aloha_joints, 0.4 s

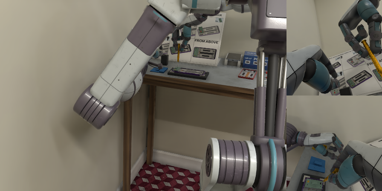R joints 118 15 -107 103 -121 40 -136, 635 247 942, 6 6 -100, 48 87 8, 0, tips 24 46 153, 26 69 155, 9 56 79. L joints 15 34 1 108 23 10 24, 706 348 906, 88 -31 -36, -41 -10 -91, 0, tips 22 -45 154, 25 -71 155, 9 -54 93. Torso joints 462. Base. Camera -817 214 1254, 92 13 -37, 15 -99 3
[0.254, 0.590, 0.011, 1.882, 0.407, 0.180, 0.411, 0.00, 0.022, -0.045, 0.154, 0.025, -0.071, 0.155, 0.009, -0.054, 0.093, 2.052, 0.256, -1.861, 1.802, -2.113, 0.699, -2.369, 0.00, 0.024, 0.046, 0.153, 0.026, 0.069, 0.155, 0.009, 0.056, 0.079, 0.462, 0.000, 0.000, 0.000]

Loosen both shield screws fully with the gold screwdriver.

[0.245, 0.591, 0.016, 1.889, 0.408, 0.181, 0.411, 0.00, 0.022, -0.045, 0.154, 0.024, -0.071, 0.156, 0.009, -0.055, 0.093, 2.055, 0.257, -1.855, 1.814, -2.122, 0.714, -2.348, 0.00, 0.028, 0.065, 0.146, 0.027, 0.051, 0.148, 0.009, 0.056, 0.079, 0.463, 0.000, 0.000, 0.000]
